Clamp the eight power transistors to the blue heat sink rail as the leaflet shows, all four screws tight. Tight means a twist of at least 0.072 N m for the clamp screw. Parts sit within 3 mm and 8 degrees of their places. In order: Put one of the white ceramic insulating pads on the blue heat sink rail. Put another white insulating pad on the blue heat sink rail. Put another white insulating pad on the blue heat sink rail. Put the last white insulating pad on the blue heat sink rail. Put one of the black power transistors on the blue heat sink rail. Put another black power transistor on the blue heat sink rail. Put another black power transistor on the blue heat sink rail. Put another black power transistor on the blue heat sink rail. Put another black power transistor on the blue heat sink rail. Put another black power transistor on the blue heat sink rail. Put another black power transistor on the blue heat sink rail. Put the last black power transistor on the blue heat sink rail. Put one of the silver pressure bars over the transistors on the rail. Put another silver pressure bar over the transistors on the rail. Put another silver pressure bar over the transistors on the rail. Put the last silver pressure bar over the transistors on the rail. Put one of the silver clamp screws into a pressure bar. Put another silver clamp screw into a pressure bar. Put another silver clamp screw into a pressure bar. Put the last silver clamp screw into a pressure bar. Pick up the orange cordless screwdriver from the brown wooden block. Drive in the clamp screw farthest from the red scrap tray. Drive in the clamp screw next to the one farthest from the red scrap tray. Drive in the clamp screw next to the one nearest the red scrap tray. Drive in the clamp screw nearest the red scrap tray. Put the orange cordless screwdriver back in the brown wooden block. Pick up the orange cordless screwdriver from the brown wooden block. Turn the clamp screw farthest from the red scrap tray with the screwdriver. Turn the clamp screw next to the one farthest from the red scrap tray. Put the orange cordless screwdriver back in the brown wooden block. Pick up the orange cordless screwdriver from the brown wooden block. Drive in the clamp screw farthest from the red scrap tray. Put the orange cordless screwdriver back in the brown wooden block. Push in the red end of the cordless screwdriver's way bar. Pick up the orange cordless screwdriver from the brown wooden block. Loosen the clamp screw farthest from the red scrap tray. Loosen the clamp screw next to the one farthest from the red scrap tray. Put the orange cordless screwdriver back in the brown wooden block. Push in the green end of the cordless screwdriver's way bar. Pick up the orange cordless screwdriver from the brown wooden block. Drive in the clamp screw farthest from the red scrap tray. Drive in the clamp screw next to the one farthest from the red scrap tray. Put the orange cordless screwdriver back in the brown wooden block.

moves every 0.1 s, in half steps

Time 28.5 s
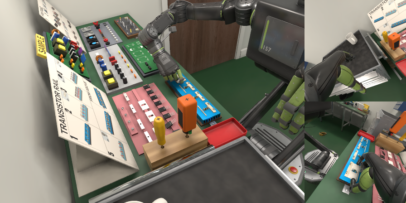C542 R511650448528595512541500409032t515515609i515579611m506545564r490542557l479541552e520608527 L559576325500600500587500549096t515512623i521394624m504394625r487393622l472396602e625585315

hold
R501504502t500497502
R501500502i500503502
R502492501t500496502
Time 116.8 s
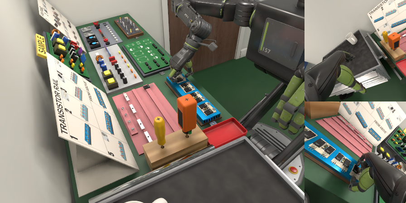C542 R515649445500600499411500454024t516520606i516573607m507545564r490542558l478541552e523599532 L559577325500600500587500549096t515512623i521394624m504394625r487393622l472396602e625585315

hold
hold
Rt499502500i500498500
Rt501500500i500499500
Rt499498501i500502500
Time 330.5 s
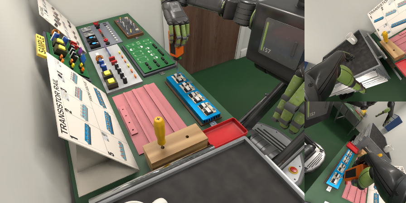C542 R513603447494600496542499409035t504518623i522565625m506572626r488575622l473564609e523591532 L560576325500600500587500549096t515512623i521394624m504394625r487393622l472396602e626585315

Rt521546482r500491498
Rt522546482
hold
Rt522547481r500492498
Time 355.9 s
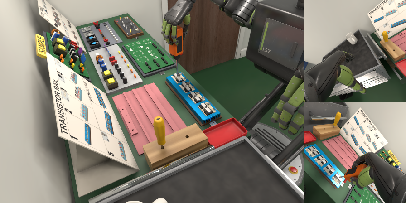C542 R513602446498600503422501437030t512524624i523563624m505574626r488573621l471567609e530573534 L559577325500600500587500549096t515512623i521394624m504394625r487393622l472396602e625585315

R502474499
R504476499i497490496m501481494r500490497l502499500
R504484501
hold
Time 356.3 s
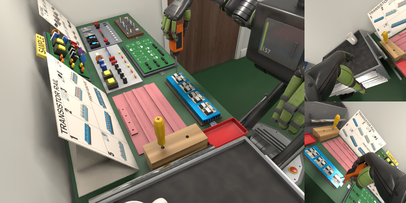C542 R513598446498600503422500437029t514525624i522564624m504574626r487572620l472566609e530571533 L559577325500600500587500549096t515512623i521394624m504394625r487393622l472396602e625585315

hold
Rt504536485i498489496
R503494497
R501480482
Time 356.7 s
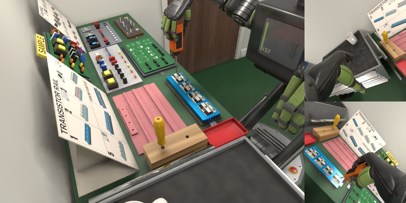C542 R513598445498600503422500437029t515525624i522564624m504574626r487571620l472566609e530571533 L559577325500600500587500549096t515512623i521394624m504394625r487393622l472396602e625585315

R503464463500498500500
R507464448500486500500
R510470440500474500500e490468457
R510478440500468500500
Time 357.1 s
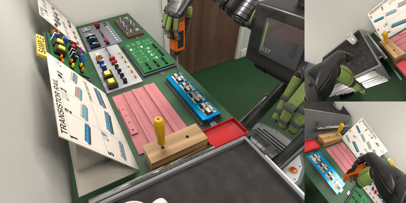C542 R514591433498600503431501427029t516525624i522564624m504574626r487571620l472566609e527563522 L559577325500600500587500549096t515512623i521394624m504394625r487393622l472396602e625585315

R509482442499466502500
R505486443500464500500
R501488442500464500500
R501490440500464500500i497488496r502491497l502500500
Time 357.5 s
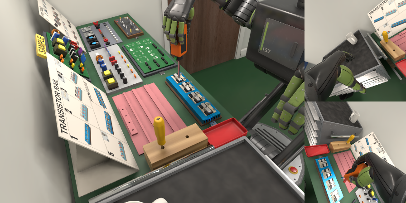C542 R514589421497600503450501413029t516525624i522564624m504574626r487571620l472566609e523562514 L559577325500600500587500549096t515512623i521394624m504394625r487393622l472396602e625585315

R503490440498464499500
R505490441498464499500
R505492443500464500500e487500448
R507494444499464502500e487500446
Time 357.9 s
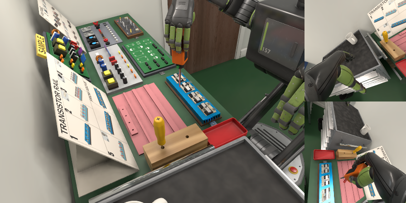C542 R515588408497600502476502403029t516525624i522564624m504574626r488571620l473566609e520562503 L559577325500600500587500549096t515512623i521394624m504394625r487393622l472396602e626585315

R508494446500464500500e487506446
R505494447498464499500e488510442
R504498447498464499500e489512440
R504500447500464500500e492512435
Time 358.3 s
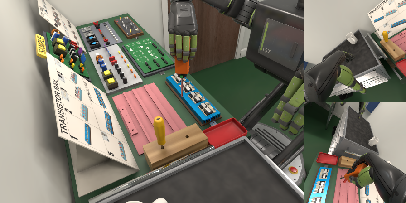C542 R516588395497600501504501400029t516525624i522564624m504574626r488571620l473565609e517564490 L559577325500600500587500549096t515512623i521394624m504394625r487393622l472396602e626585315

R505498443500462500500e497512428
R505498443500464500500
R503496442498464501500
R500502444499464502500
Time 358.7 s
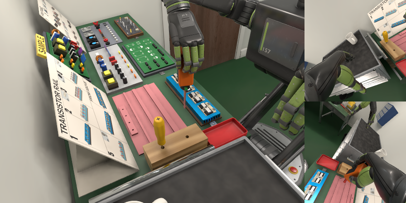C542 R516588382497600501532501405029t516525624i522564624m504574626r488571620l473565609e517567473 L559577324500600500587500549096t515512623i521394624m504394625r487393622l472396602e626585315

R500504446500464500500
R500506444500468500500
R499510441500474500500
R495516446500484500500
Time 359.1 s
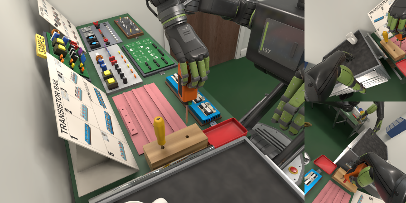C542 R516590368498600501554502416029t516525624i522564624m504574626r488571620l473565609e522570452 L559577324500600500587500549096t515512623i521394624m504394625r487393622l472396602e626585315

R492518456t500535485m502480493l502500500
R492510477498500501500
hold
hold
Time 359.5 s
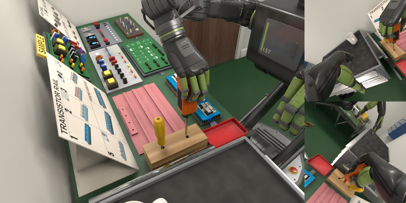C542 R514593362498600500556501417029t516525624i522564624m504574626r488571620l473566609e527571444 L559577324500600500587500549096t515512623i521394624m504394625r487393622l472396602e625585315

hold
hold
hold
R505504504
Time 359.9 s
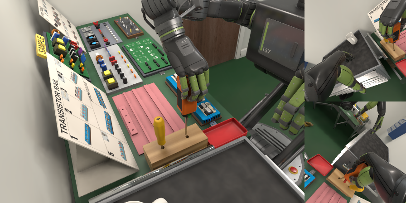C542 R514593362498600500556501417029t516525624i522564624m504574626r488571620l473566609e527571444 L559577324500600500587500549096t515512623i521394624m504394625r487393622l472396602e626585315

R509512505
R506514506
R503516503
R501534502500500500500e489516507
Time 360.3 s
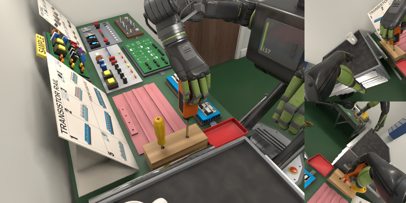C542 R515597362498600500556501417029t516525624i522564624m504574626r488571620l473566609e524574446 L559577325500600500587500549096t515512623i521394624m504394625r487393622l472396602e626585315

R499552502501500498500e484524510
R497558503t503537484i499484494m500484495r499498501l499500500e484528510
R494572500
R486582498
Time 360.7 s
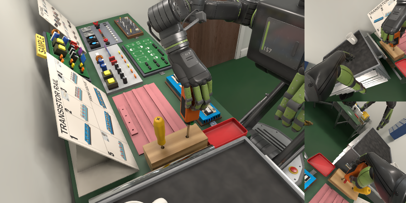C542 R516606362498600500556501417028t517526623i523563624m503575626r487572621l472566609e522578448 L561576325500600500587500549096t515512623i521394624m504394625r487393622l472396602e626585315

R490540497t503535485r501495499
R501508504
hold
hold
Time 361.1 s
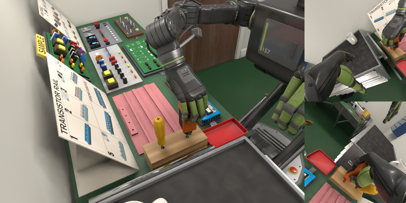C542 R515612362499600500556501417027t518527623i523563624m503575626r488571621l472566609e520581450 L559577325500600500587500549096t515512623i521394624m504394625r487393622l472396602e625585315

Rt500535486
R499498502t500527490i498489496m502487496r500497500
Rt500509498i499496499m501495499r500499500
Rt500499500i500501500m500501500r500501500l500501500
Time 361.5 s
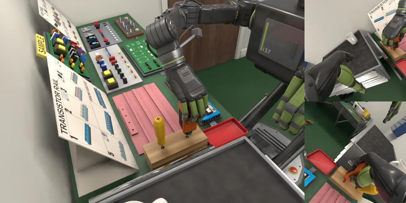C542 R515612362499600500556501417029t518526623i523564624m503575626r487571621l472566609e520581450 L559577325500600500587500549096t515512623i521394624m504394625r487393622l472396602e626585315

Rt500497500i500503500m500503500r500503500l500504500
Rt500496500i500505500m500505500r500505500l500506500
Rt499482500i500520501m501515499r500515500l499520500
Rt498482500i499521501l499520500
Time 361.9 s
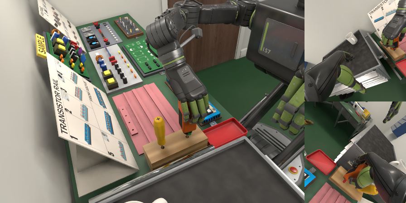C542 R515612362499600500556501417045t518518624i523573625m503583626r487579621l471576610e520581450 L559577325500600500587500549096t515512623i521394624m504394625r487393622l472396602e626585315

Rt497488500m501505499l501514499
Ri499505500
Ri499501500
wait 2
R501496504500502500500
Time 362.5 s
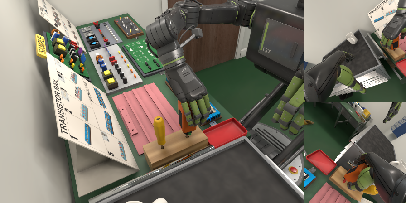C542 R515612362499600500556501417067t515506624i521587625m504588625r487588621l472589609e520581449 L559577325500600500587500549096t515512623i521394624m504394625r487393622l472396602e626585315

R497496503500510500500
R496496501500518500500
R496496499499520498500
R497496497499520498500
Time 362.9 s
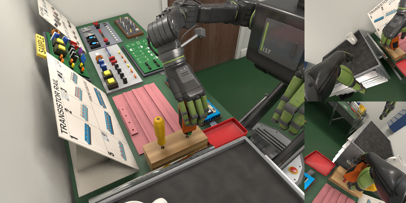C542 R514612361499600500547501411067t515506624i521587625m504588625r487588621l472589609e519580452 L559577325500600500587500549096t515512623i521394624m504394625r487393622l472396602e625585315

R497496497500522500500
R497494497500522500500
R498496499498512499500
hold
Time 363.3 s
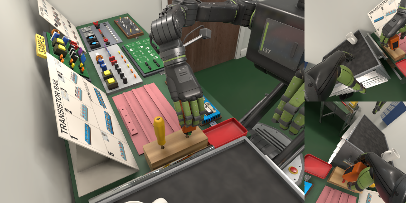C542 R513611360500600500534500406067t515506624i521587625m504588625r487588621l472589609e518579453 L559577325500600500587500549096t515512623i521394624m504394625r487393622l472396602e626585315

R501498502
hold
Rt500507500i500495500m500495500r500495500l500494500
hold
Rt500507500i500495500m500495500r500495500l500495500
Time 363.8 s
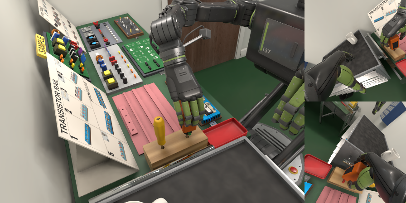C542 R513611360500600500534500406058t515511624i521584625m504584625r487584621l472584609e518579453 L559577325500600500587500549096t515512623i521394624m504394625r487393622l472396602e626585315

Rt500505500i500495500m500495500r500495500l500494500
Ri500495500m500495500r500495500l500494500
Rt500504500i500495500m500495500r500495500l500494500
Ri500495500m500496500r500495500l500494500
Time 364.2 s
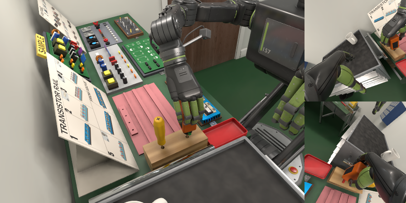C542 R513611360500600500534500406047t515516624i521578625m504578625r488578621l472577609e518579453 L559577325500600500587500549096t515512623i521394624m504394625r487393622l472396602e626585315

Rt500503500i500495500m500495500r500495500l500494500
Rt500503500i500495500m500496500r500495500l500495500
Rt500503500i500495500m500496500r500495500l500495500
Rt500499500i500501500m500496500r500496500l500495500
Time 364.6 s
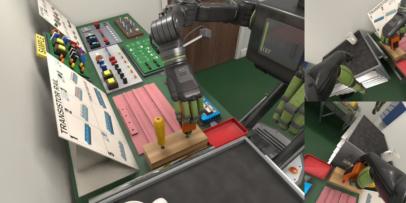C542 R513611360500600500534500406040t515518624i521573626m504573625r488572621l472570609e518579453 L559577325500600500587500549096t515512623i521394624m504394625r487393622l472396602e626585315

Ri500501500m500496500r500495500l500495500
Rt500501500i500499500m500501500r500501500l500501500
Rt501518497i500490498m500498499r500499500
Rt502533492i499482496m501493498r500496499
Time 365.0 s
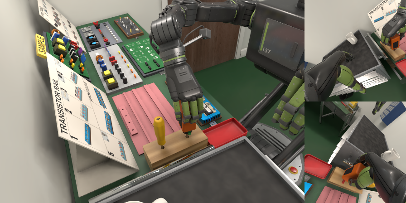C542 R513611360500600500534500406039t515519624i521572625m504572625r487570622l472568609e518579453 L559577325500600500587500549096t515512623i521394624m504394625r487393622l472396602e626585315

R501494502t504541485i499477493m501488496r501494498
R501470502r501493498
R501440502t503540484i500475492m500487496l501498500e518464489
R502412507t502540485
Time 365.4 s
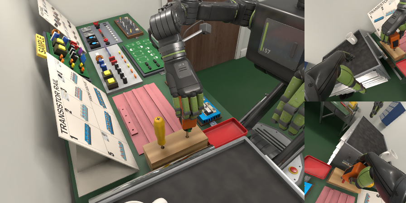C542 R513606360500600500534500406036t517521624i521572625m504571625r488570621l472569609e520576452 L559577324500600500587500549096t515512623i521394624m504394625r487393622l472396602e626585315

R501398517
R499424552500504500500t502540484
R493460584500508500500
R490482583500520500500
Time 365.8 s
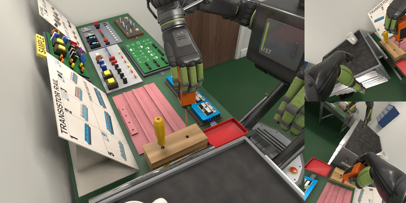C542 R513591370500600500531500405036t517521624i522572625m504571625r488569621l473567609e519569460 L560577324500600500587500549096t515512623i521394624m504394625r487393622l472396602e626585315

R494490561500532500500e483482576
R499494546500536500500e493478565
R499494544500536500500e498480562
R498496548500538500500
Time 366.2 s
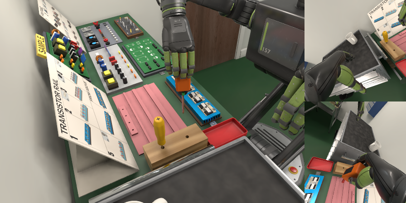C542 R511590382500600500502500400036t517521624i522572625m504571625r488569621l473567609e517564480 L560577324500600500587500549096t515512623i521394624m504394625r487393622l472396602e626585315

R498496549500538500500
R498494549500538500500
R498494548500538500500
R501494546500536500500
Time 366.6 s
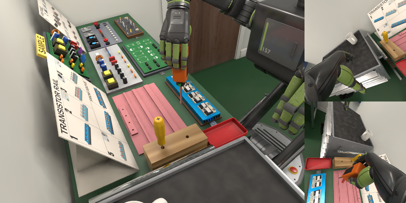C542 R511590391500600500477500403036t517521624i522572625m504571625r488569621l473567609e518561488 L559577325500600500587500549096t515512623i521394624m504394625r487393622l472396602e626585315

R501494546500536500500
R500494548500538500500e517476541
R500496548500538500500e519476539
R500498548500538500500
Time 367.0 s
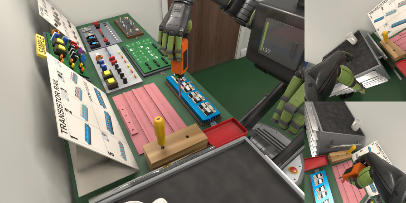C542 R511589402500600499447499415036t517521624i522572625m504571625r488569621l473567609e522556500 L559577325500600500587500549096t515512623i521394624m504394625r487393622l472396602e626585315

R499498546500538500500t501540484m501487496
R499498546502538501500
R499498546502536501500
R498498548500536500500
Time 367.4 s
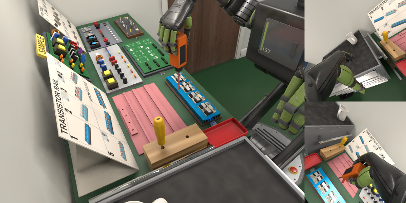C542 R510590411499600500428499431036t516521624i522572625m504571625r488569621l473567609e525554504 L559577325500600500587500549096t515512623i521394624m504394625r487393622l472396602e626585315

R500498548500538500500e518486524
R500498548500538500500e519484520
R498498549500538500500e517488520
R498500548502536501500e514492517
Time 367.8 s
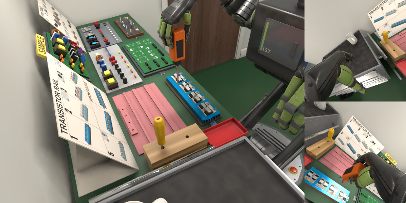C542 R510590421499600499411499455036t516521624i522572625m504571625r488569621l473567609e529552510 L559577325500600500587500549096t515512623i521394624m504394625r487393622l472396602e626585315

R499504546502536501500e512492514
R499506546500538500500e511492514
R501504546500538500500e511492512
R501506544501536498500e510494509
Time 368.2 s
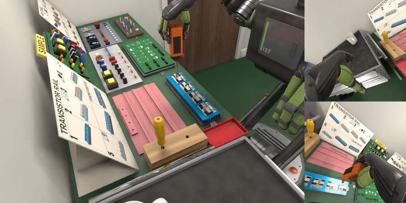C542 R509592431499600499402499482036t516521624i522572625m504571625r488569621l473567609e531550513 L559577325500600500587500549096t515512623i521394624m504394625r487393622l472396602e626585315

R502508542501536498500e508494507
R504510543502538501500e509494505
R506512542502536501500e508496507
R508516542500524500500e505504518
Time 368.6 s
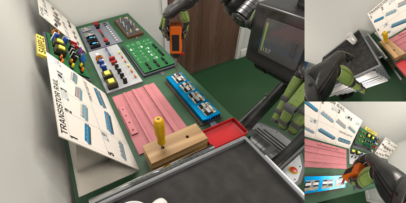C542 R510595440500600500400500510036t516521624i522572625m504571625r488569621l473567609e533550515 L559577325500600500587500549096t515512623i521394624m504394625r487393622l472396602e625585315

R511520541500510500500e502512528
R507514525
R503502509
hold
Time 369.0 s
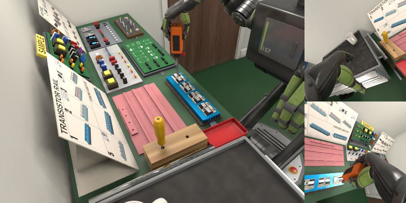C542 R511599446500600500401500514036t516521624i522572625m504571625r488569621l473567609e533552519 L559577325500600500587500549096t515512623i521394624m504394625r487393622l472396602e626585315

hold
hold
hold
R499500504502500499500
